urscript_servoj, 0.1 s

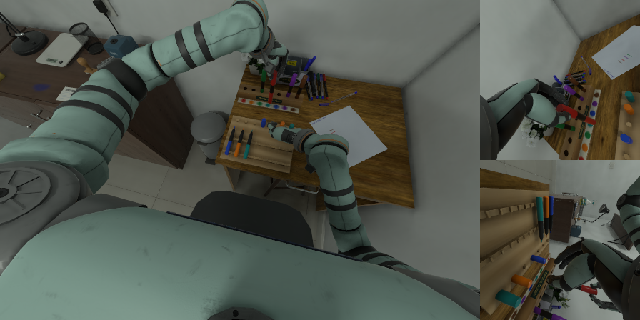R joints 11 12 -25 126 46 -73 -51, 435 -39 104, 76 5 -65, -1 100 6, 23, tips 13 22 104, 18 58 105, 3 57 105. L joints 71 37 -51 98 76 -83 56, 555 16 203, 4 -3 -100, -80 59 -5, 10, tips 12 -28 105, 20 -51 105, 5 -51 105. Torso joints 230. Base. Camera 125 15 577, 33 11 -94, 22 -97 -3
servoj([0.1837, 0.2081, -0.4307, 2.1958, 0.7949, -1.2724, -0.8897]) # right
rq_move(181) # right
set_thumb([0.013, 0.022, 0.104]) # right
set_index([0.018, 0.058, 0.105]) # right
set_middle([0.003, 0.057, 0.105]) # right
servoj([1.2377, 0.6478, -0.8891, 1.7085, 1.3266, -1.4423, 0.9808]) # left
rq_move(223) # left
set_thumb([0.012, -0.028, 0.105]) # left
set_index([0.020, -0.051, 0.105]) # left
set_middle([0.005, -0.051, 0.105]) # left
set_torso([0.230])
set_base([0.000, 0.000, 0.0000])

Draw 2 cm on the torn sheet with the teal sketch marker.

servoj([0.3361, 0.2142, -0.4896, 2.1181, 0.9925, -1.5122, -0.5338]) # right
rq_move(182) # right
set_index([0.018, 0.057, 0.105]) # right
servoj([1.1774, 0.7582, -0.8365, 1.7150, 1.3748, -1.3802, 0.8490]) # left
rq_move(255) # left
set_thumb([0.013, -0.033, 0.103]) # left
set_index([0.020, -0.048, 0.104]) # left
set_middle([0.005, -0.049, 0.104]) # left
set_base([0.000, 0.000, 0.0003])
